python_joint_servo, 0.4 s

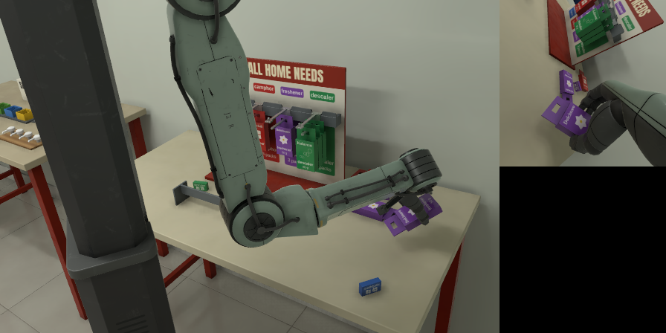R joints 3 0 97 42 -69 -97, 570 106 864, 46 1 -89, 17 98 9, 52, tips 19 19 149, 31 91 150, 8 91 150, -13 51 68. Torso joints 753. Base. Camera -78 -659 1522, 26 84 -47, 94 -34 -9
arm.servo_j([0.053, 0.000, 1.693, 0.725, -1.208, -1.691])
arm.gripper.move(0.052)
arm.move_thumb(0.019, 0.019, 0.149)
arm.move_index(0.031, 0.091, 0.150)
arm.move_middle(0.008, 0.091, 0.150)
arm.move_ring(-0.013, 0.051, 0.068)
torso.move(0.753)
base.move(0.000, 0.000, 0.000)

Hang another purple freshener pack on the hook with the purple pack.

arm.servo_j([0.041, -0.061, 1.713, 0.802, -0.994, -1.557])
arm.gripper.move(0.038)
arm.move_thumb(0.020, 0.035, 0.147)
arm.move_index(0.030, 0.083, 0.149)
arm.move_middle(0.007, 0.084, 0.148)
